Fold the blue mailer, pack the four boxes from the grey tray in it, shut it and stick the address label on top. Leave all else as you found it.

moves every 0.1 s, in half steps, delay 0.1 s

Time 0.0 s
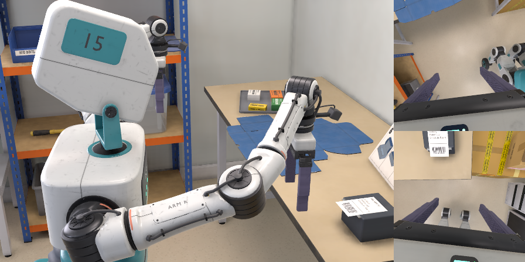C523 R564671540500600500506500400128e528635483 L471664683500600500506500400128e409616647

hold
R500496500 L500496500
R500488500e500488500 L500488500e500488500
R500476500e500476500 L500478500e500476500
R500466500e500466500 L500466500e500466500
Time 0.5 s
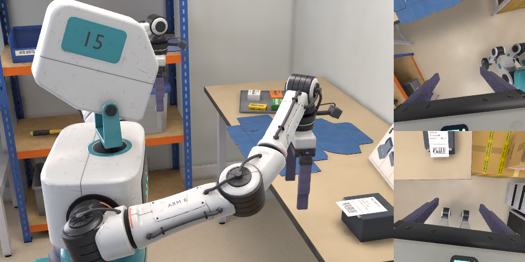C523 R564669540500600500506500400128e527634483 L471662683500600500506500400128e409615647

R500458500e499460502 L500456500e502460501
R500448500e497452503 L500448500e503456499
R500452500e499454504 L500454500e502458501
R500460500e500460500 L500460500e500460500
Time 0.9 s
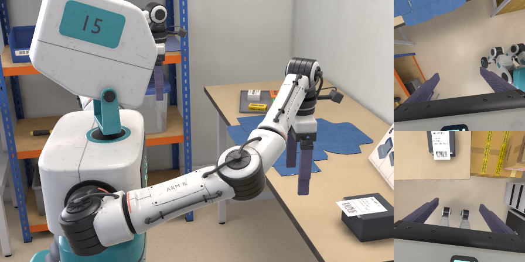C523 R564657540500600500506500400128e527622483 L471651683500600500506500400128e409604646

R500462500e500462500 L500462500e500460500
R500464500e501462498 L500464500e498462499
R500462500e500462500 L500462500e500460500
R500462500e500462500 L500462500e500462500
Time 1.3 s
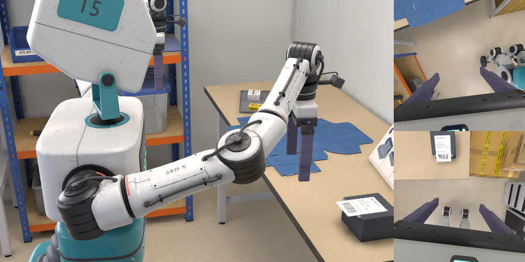C523 R564649540500600500506500400128e527614483 L471643683500600500506500400128e409595646

R500462500e500462500 L500460500e500462500
R500462500e500462500 L500462500e500462500
R500462500e500462500 L500462500e500462500
R500464500e500464500 L500464500e500462500
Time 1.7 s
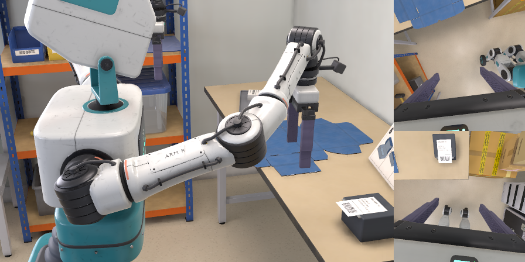C523 R564641540500600500506500400128e527607483 L471635683500600500506500400128e409589646

R500464500e500464500 L500464500e500464500
R500464500e500464500 L500464500e500464500
R500464500e500462500 L500464500e499464502
R500462500e500462500 L500462500e499462502
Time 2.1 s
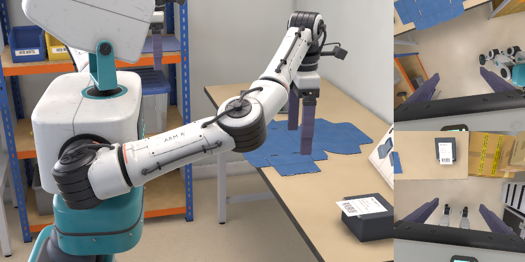C523 R564633540500600500506500400128e527599483 L471627683500600500506500400128e409581646

R500462500e500462500 L500462500e500460500
R500466500e501464498 L500466500e498462499
R500474500e504468495 L500474500e496466501
R500486500 L500486500e497478501
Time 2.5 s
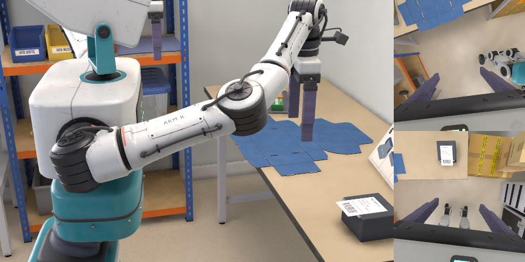C523 R564625540500600500506500400128e527591483 L471619683500600500506500400128e409572646

hold
hold
hold
hold
hold
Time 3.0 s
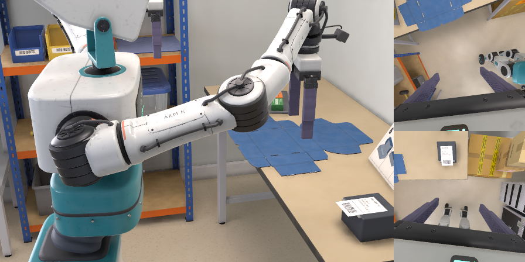C523 R564625540500600500506500400128e528589482 L471618683500600500506500400128e409569647

L500500500
L504508501498500499500
L511522499496502499500
L520538498493504496500
L528552496491506495500e507536525
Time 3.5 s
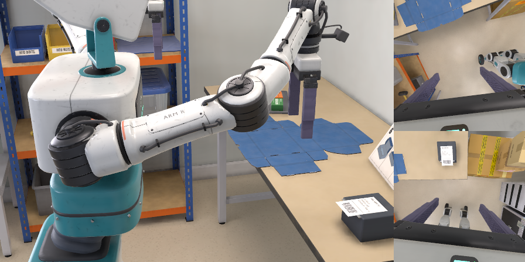C523 R564625540500600500506500400128e528589482 L473622683501600498505498400128e409572649

L538564491487510494500e513546533
L549578484485512493500e520552538
L560588475485514493500e525556539
L571592462484518491500e534562540
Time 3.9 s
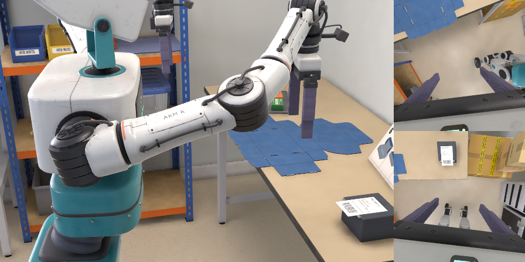C523 R564624540500600500506500400128e528589483 L482637680505599488497488401128e414583657

L581594448484520491500e544568541
L593596433484524491500e555566538
L601592414485528489500e569562534
L603584398485530489500e573564529
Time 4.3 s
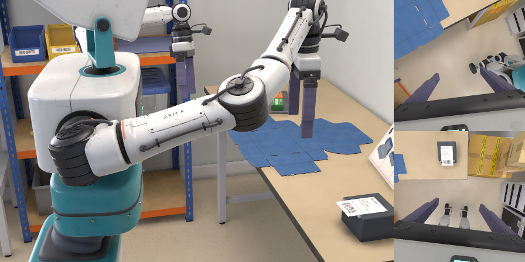C523 R564624540500600500506500400128e528589482 L498656670508597476482477404128e422594663

L606574384487534488500e583558524
L602564371492538487500e595546517
L595552360493540487500
Re500502500 L584540353496540486500e603528499
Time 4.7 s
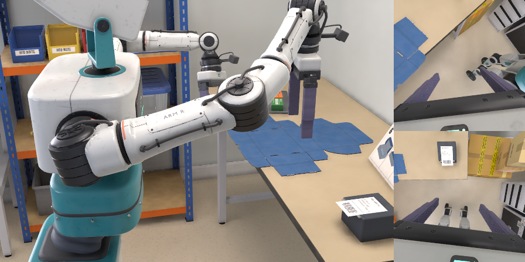C523 R564624540500600500506500400128e528589482 L521673645508593464456471415128e441607669

L572534353498540485500e603514493
R500500500 L560522357501542484500e604502483
L545520365502542486500e600494477
L533516376505540485500e593486471
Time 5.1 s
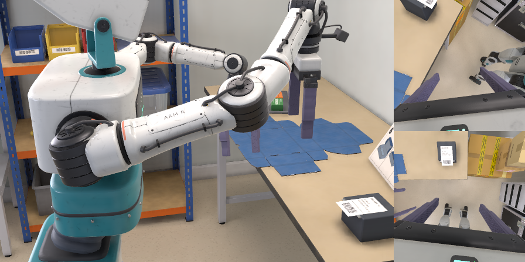C523 R564624540500600500506500400128e528589483 L539681609504592461426477437128e471610665

Re500498500 L520512389507538485500e582476465
L512510401508534488500e575468463
L507510418508532488500e565466462
L500510433508528488500e554468462
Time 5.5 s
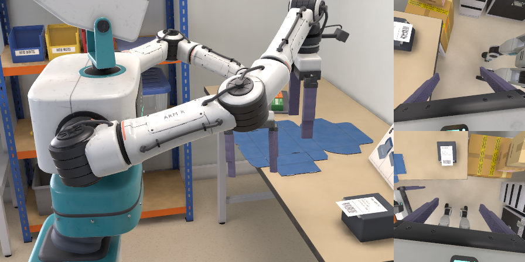C523 R564625540500600500506500400128e527589483 L543684586503594466409488459128e488604657

L498508447509524490500e544470466
L496506459509522492500e537472468
L497508470506518494500e527478475
L498506479506514494500e519478481
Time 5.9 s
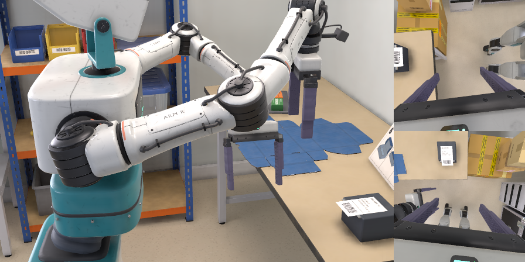C523 R564624540500600500506500400128e528589483 L543686575503596472403497477128e497598650

L498504487504508495500e514484483
L498502493503504499500
hold
hold
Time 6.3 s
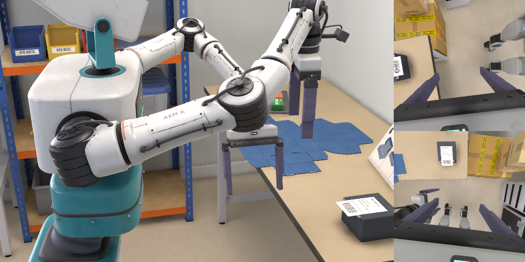C523 R564625540500600500506500400128e528589483 L542687572504597475402500482128e499596647

hold
B500500502
B500500507
B500500515
B500500523
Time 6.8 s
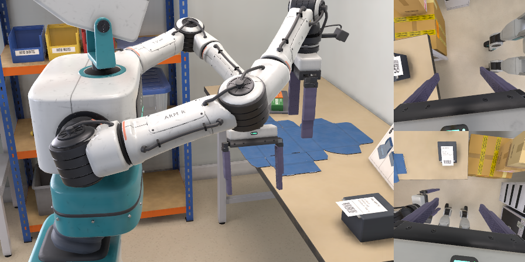C523 R564624541500600500507500400128e528589483 L542687573504597475402500481128e498596648

R499500502 L499500502 B500500530
R499500502 B500500537
R499500502 B500500544
B500500550
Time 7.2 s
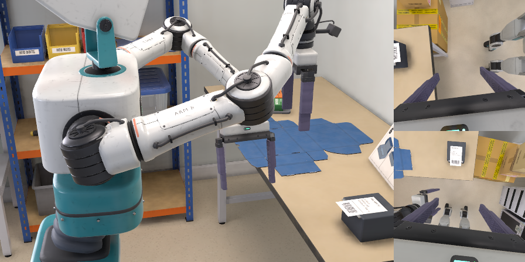C523 R562625554500600500517500401128e533589495 L537687584507597475404500471128e483596654

B500500556
L499500502 B500500561
R499500502 B500500566
B500500571
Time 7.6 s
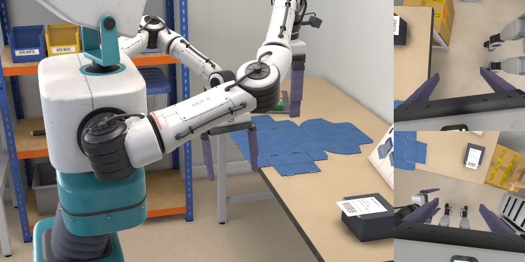C523 R556625576500600500534500406128e538589514 L526687601511597477411500454128e459596661

B500500574
B500500577
B500500579
B500500581
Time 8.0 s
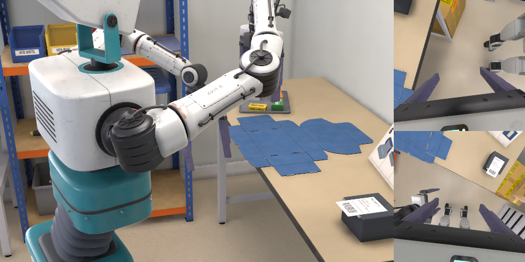C523 R542625602500600499555500416128e539589538 L507687620517597480424500435128e427596662

B500500582
B500500583
B500500582
B500500581
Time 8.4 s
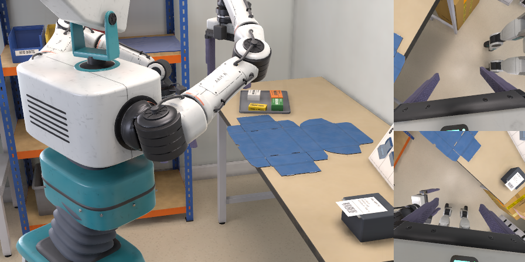C523 R524625624500600499572500431128e535589557 L486687633521597484440500420128e403596658

B500500579
B500500577
B500500574
B500500570
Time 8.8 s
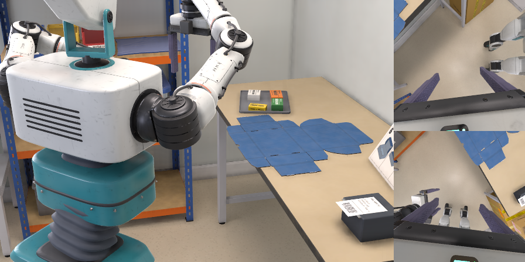C523 R495625644500600499588499453128e523589585 L456687642524597490464500407128e366596642

B500500565
B500500560
B500500555
B500500550
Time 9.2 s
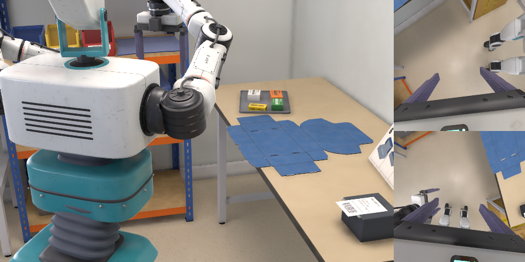C523 R472625653500600500596499471128e511589600 L434687643526597495483500401128e347596626

B500500543
B500500536
R503500499 B500500529
L502500501 B500500522
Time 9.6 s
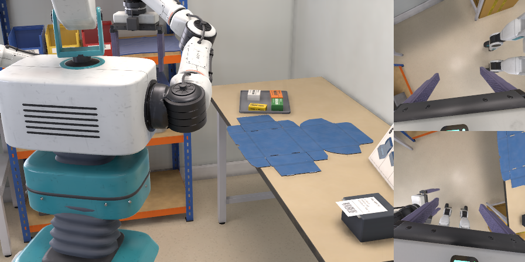C523 R458625656501600500598499482128e505589607 L421687642526597498494500400128e338596617

R502500501 B500500514
R502500501 L503500499 B500500507
B502500502
B507500500
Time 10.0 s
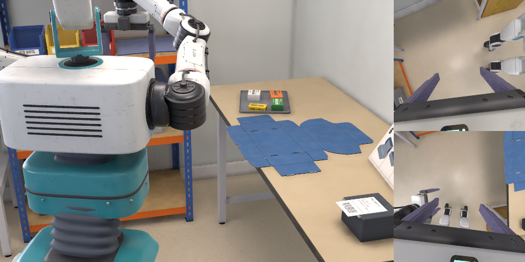C523 R452625657500600500599500487128e501589610 L416687641526597499499500400128e334596613

B514500499
B521500500
B527500501
B533500501
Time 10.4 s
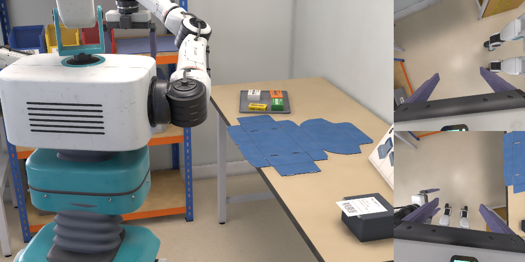C523 R453624663500600500599500487128e503589618 L417686648526597499499500400128e335596621

B539500500
B544500500
B549500500
B554500501
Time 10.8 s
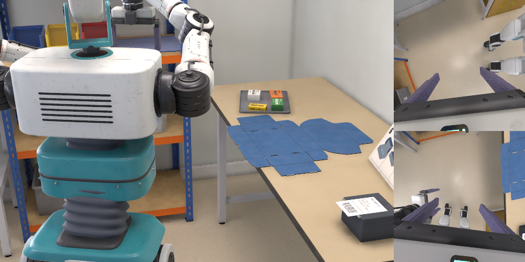C523 R455624681500600500599500487128e505589637 L419686666526597499499500400128e338596640

B558500501
B562500501
B565500500
B567500500
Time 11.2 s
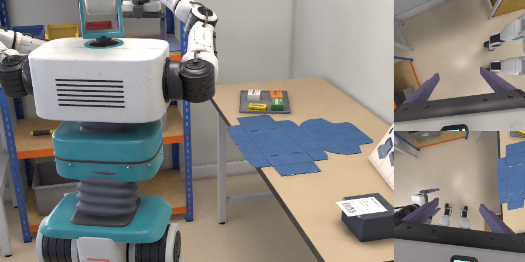C523 R459624707500600500599500487128e508589664 L422686692526597500499500400128e341596667

B569500501
B571500501
B572500501
B572500501
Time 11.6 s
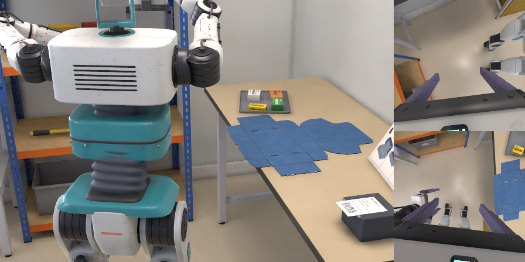C523 R462624738500600500599500487128e512589696 L426687723526597499500500400128e345596697

B571500501
B570500500
B569500500
B567500501
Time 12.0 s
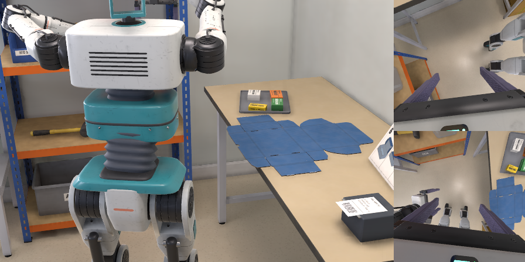C523 R466625769500600500599500487128e516589727 L430687754526597499500500400128e349596728

B564500501
L500498500 B561500501
B557500500
B553500500
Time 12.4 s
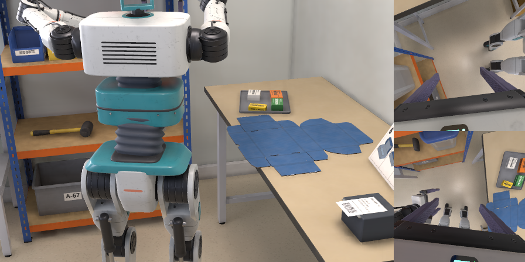C523 R469625797500600500599500488128e519589754 L433686782526597499500499400128e352596755

B548500501
B542500501
B537500500
B531500500
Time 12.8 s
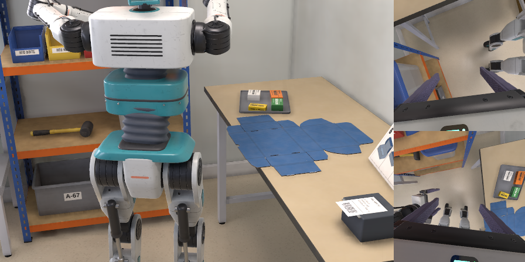C523 R472625817500600500599500488128e522589773 L436686802526597499500499400128e355596774

B525500500
B519500500
B513500500
B506500500
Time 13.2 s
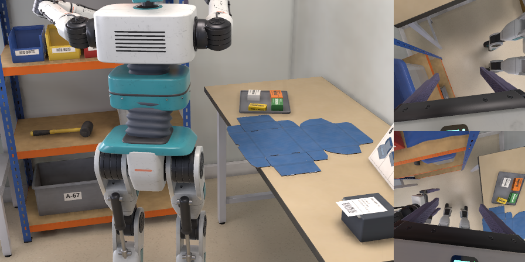C523 R473625828500600500599500488128e523589782 L437686812526597499500499400128e356596783

B501500498
B500500492
B500500484
B500500476
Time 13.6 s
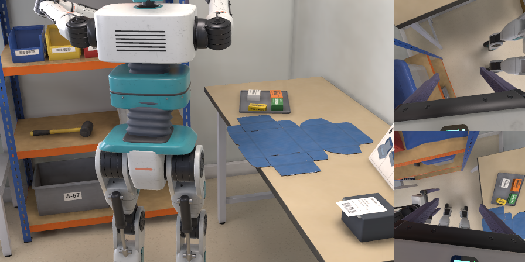C523 R475624828500600500599500486128e525589780 L439686813526597499498500400128e358596786

R504500501 B500500469
L503500499 B500500462
B500500455
B500500448
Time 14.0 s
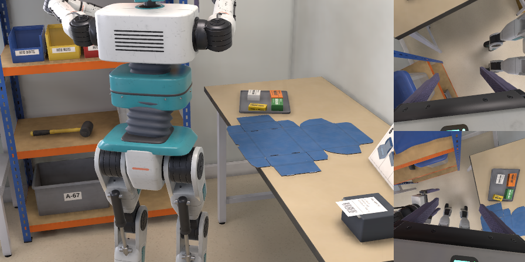C523 R488624826500600500597500476128e533589772 L451686814526597496488500401128e368596797

B500500442
B500500437
R501500498 B500501433
L502500501 B500501429
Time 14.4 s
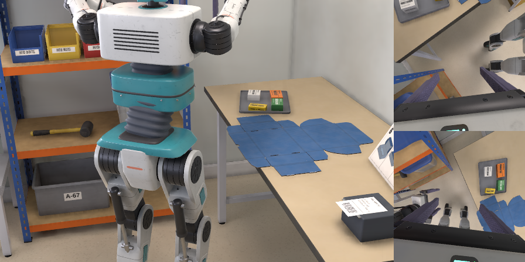C523 R510624818500600500591500459128e546589757 L471686814524597492470499405128e388596812

B500500425
B500500422
R503500499 B500500420
B500500419
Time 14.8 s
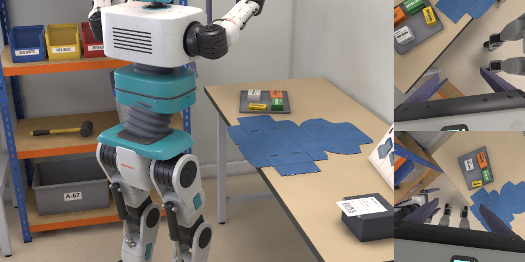C523 R536625803500600500579500439128e556589735 L497686809522597486449499414128e416596826

B500500418
B500500418
B500500418
B500500420
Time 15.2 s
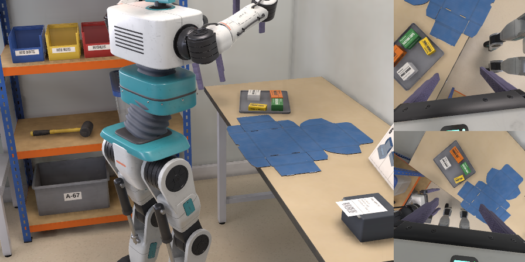C523 R559625781500600500561500421128e562589710 L523687796518597481429499430128e449596833

B500500422
B500500425
B500500429
B500500433
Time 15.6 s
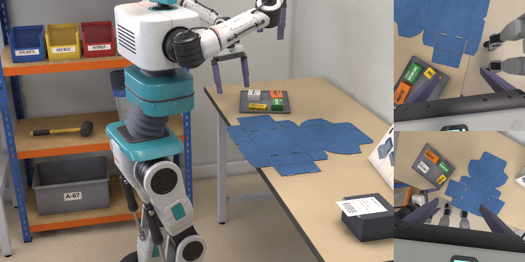C523 R575625755500600500541500409128e561589686 L543687778513597478414499448128e479596832

B500500438
B500500443
R499500502 B500500449
L499500502 B500500455
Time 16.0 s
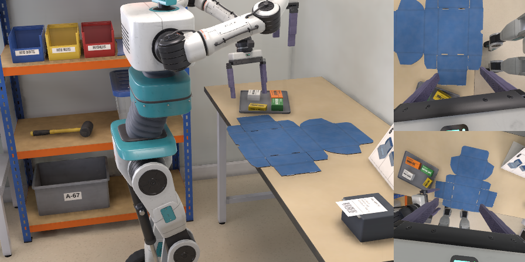C523 R583625733500600500523500403128e556589668 L556686761508597476406499465128e502596827

B500500462
B500500469
B500500476
R499500502 B500500484
